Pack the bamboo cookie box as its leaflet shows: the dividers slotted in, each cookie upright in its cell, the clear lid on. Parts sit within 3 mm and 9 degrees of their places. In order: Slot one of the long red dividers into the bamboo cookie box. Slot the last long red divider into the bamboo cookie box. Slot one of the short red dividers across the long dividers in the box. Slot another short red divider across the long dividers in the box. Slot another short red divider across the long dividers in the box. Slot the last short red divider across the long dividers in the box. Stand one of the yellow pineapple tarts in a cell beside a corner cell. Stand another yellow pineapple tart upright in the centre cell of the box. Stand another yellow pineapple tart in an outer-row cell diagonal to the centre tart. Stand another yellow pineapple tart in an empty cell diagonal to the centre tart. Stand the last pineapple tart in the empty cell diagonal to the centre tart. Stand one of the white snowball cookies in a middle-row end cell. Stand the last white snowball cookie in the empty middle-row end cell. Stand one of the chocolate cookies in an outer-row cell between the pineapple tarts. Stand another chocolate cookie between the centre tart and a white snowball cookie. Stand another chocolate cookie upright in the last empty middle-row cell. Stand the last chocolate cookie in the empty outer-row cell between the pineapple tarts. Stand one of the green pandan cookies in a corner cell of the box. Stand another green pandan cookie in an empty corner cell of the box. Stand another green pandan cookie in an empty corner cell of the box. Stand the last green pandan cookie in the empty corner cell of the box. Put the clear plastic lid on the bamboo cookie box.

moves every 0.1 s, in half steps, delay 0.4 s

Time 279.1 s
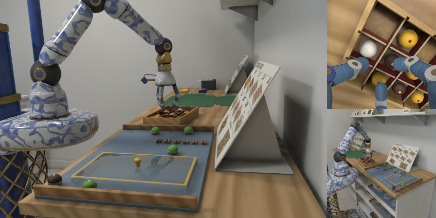C511 R501555556502600500539499592041t500471647i525514646m475514647e438447529

R462498411499514501500
R460500410500514500500
R459502411500514500500
R459500411499516501500
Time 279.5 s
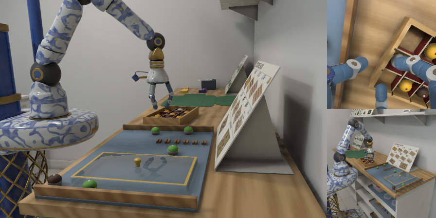C511 R493552538502600501546499589043t500470647i525514646m474514647e428441523

R460500410499516501500
R462498411499516501500
R460494413499514501500
R460494413499514501500
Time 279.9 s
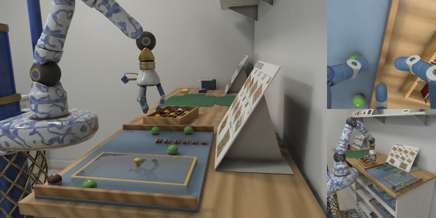C511 R485552519502600500555498583043t500470647i525514646m474514647e421438519

R460496413500514500500
R460498410500516500500
R460500410499516501500
R462500411499514501500
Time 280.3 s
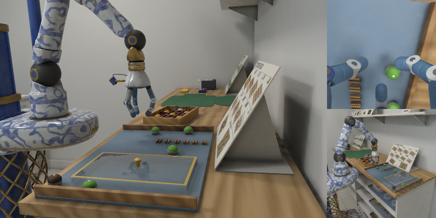C511 R476551501502600500564499577043t500470647i525514646m474514647e415437515

R462502414499514501500
R460500413499516499500
R463496410499516499500
R461496408499514501500
